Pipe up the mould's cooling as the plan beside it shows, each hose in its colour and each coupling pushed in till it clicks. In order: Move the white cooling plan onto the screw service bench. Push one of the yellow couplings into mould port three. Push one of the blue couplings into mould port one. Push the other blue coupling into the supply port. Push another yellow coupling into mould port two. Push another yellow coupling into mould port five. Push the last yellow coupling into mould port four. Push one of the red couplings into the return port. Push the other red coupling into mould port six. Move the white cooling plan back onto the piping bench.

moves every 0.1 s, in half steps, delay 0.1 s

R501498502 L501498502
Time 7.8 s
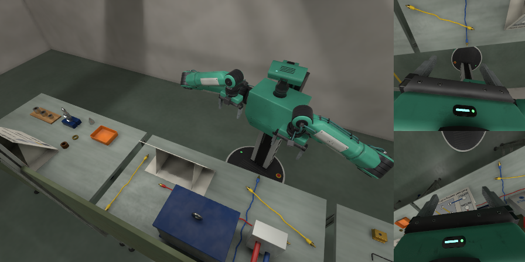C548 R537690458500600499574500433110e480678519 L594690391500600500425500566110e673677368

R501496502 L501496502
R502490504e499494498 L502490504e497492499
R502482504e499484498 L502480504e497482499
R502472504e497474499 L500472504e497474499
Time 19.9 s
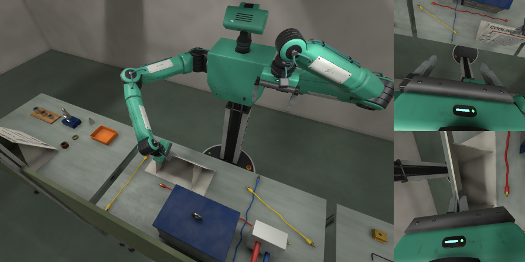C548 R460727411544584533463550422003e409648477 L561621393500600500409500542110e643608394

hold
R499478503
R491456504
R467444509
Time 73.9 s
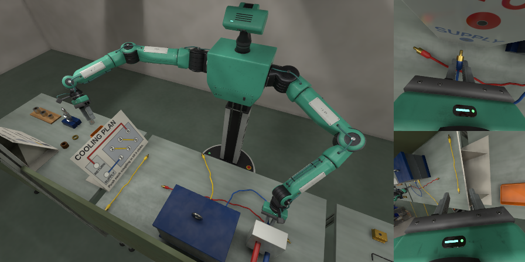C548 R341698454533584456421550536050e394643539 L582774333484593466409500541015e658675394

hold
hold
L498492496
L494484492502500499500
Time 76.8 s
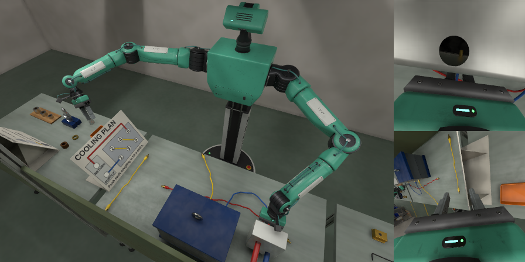C548 R341698454533584456421550537050e394643539 L578771327485594468409500541015e652674391

L503496507
hold
hold
hold
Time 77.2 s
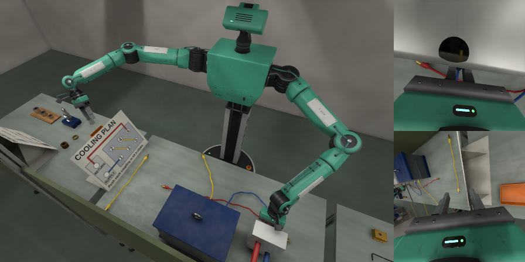C548 R341698454533584456421550537050e394643540 L578771327485593467409500541015e653674391

L502496504
hold
hold
hold
L504498505500500500519
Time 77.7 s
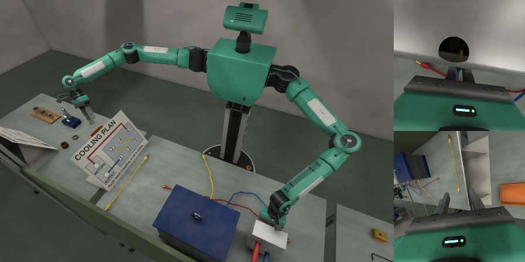C548 R341697454533584456421550536050e394643540 L578771327485593467409500541015e653674391

hold
hold
hold
L503498501
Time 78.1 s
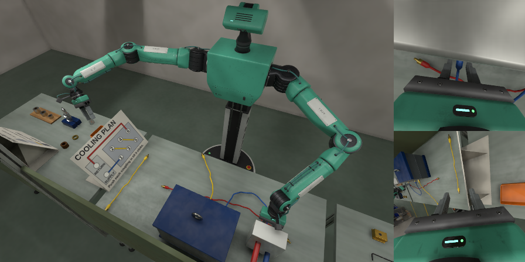C548 R341697455533584456421550536050e394643540 L578771327485593467409500541034e653674391

L502476519
L503450540
L487442572500504500500
L464452595500512500500
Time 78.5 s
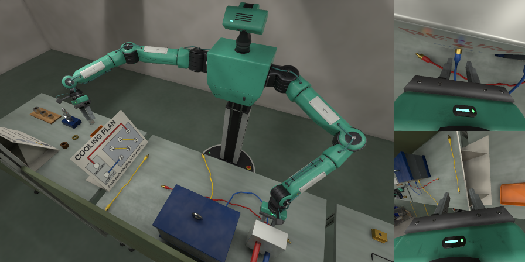C548 R341697454533584456421550536050e394643540 L577763335485593467409500542034e659670393

L447474606500530500500e505494502
L435494604500550500500e493496494
L435506598501560502500e485502491
L436506595501566502504e482502489
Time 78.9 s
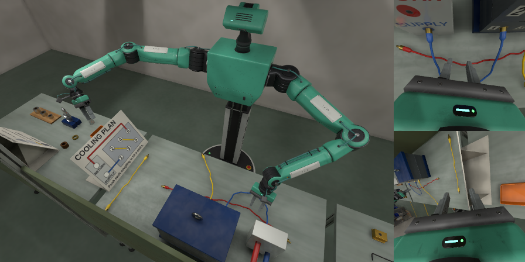C548 R341698454533584456421550536050e394643539 L564760357475593473427500569034e659670393

L438506596500568500500e473502484
L439504594500568500500
L439506594501568502500
L439506594501566502500
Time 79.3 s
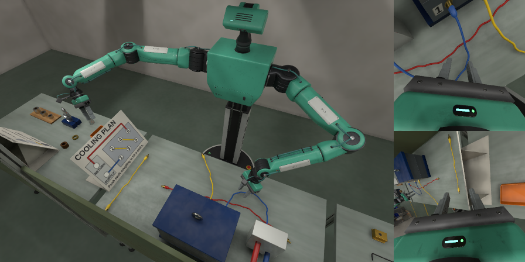C548 R341697454533584456421550536050e394643539 L550761377465593489470500595038e652670390

L439506594501568502500
L439504594501568502506e431500470
L441506593500566500500e422500469
L441504593498568501500e415506473
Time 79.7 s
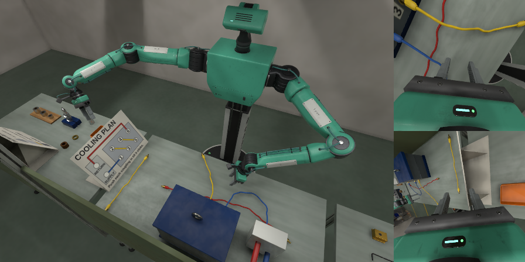C548 R341697454533584456421550536050e394643539 L536763397464593507519500598044e639671384

L441506593501568502500e410506475
L440506591501566502500e398506478
L439504592500566500500
L441506593500568500500
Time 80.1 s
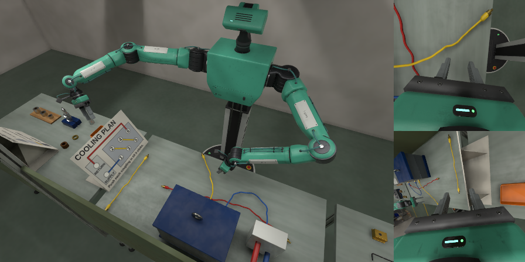C548 R341698454533584456421550536050e394643540 L522765417472593524564500576044e618673380

L441510593501566502500
L443514592501562502500
L446518584500550500500e390524515
L451520575500536500500e399522520
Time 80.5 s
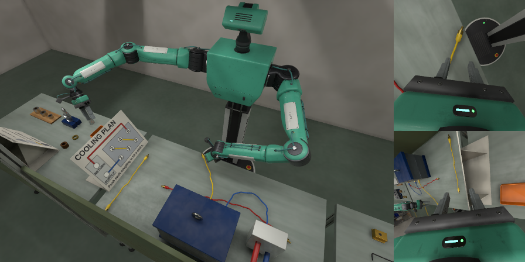C548 R341698454533584456421550536050e394643540 L509768436485593534591500541044e594677381

L460522562500520500500
L471522548501508502500
L485514529
hold
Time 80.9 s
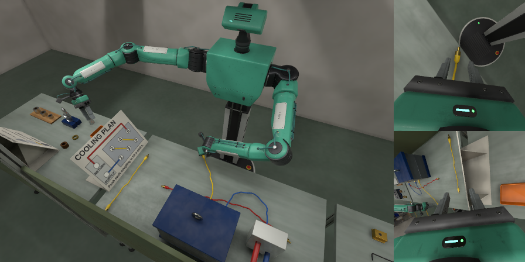C548 R341698454533584456421550536050e394643540 L502772446488593536595500532044e582682385

L503498501498500501500
hold
hold
hold
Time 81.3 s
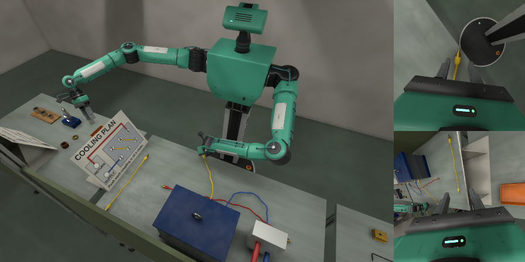C548 R341698454533584456421550536050e394643540 L502772446488593535595500532044e582682385

hold
hold
L504498500
hold
hold
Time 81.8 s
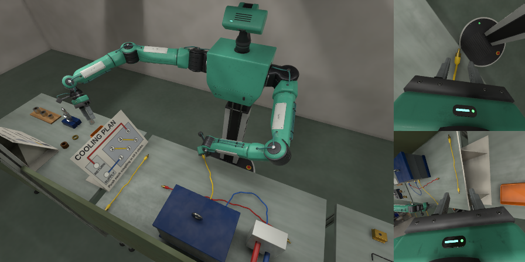C548 R341697454533584456421550536050e394643540 L502772446488593535595500532044e582682385

hold
L502520504
L500540504500500500495
L498544505
L497536503500500500495
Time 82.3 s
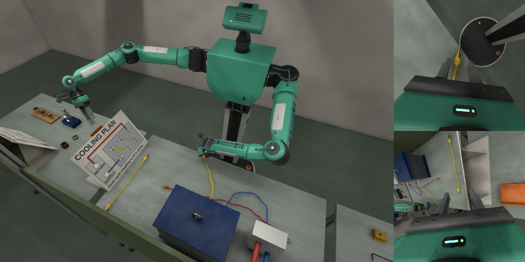C548 R341698454533584456421550536050e394643540 L502778447488593535595500532039e581686387

L500528504
L502520504
L503510501e493502503
L503502501
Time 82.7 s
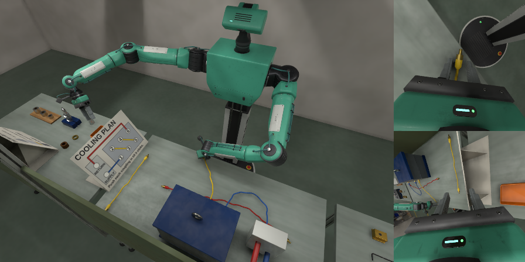C548 R341698454533584456421550536050e394643540 L502784447489593536595499532034e580689389

hold
L503498501501500502466
L503498501
hold
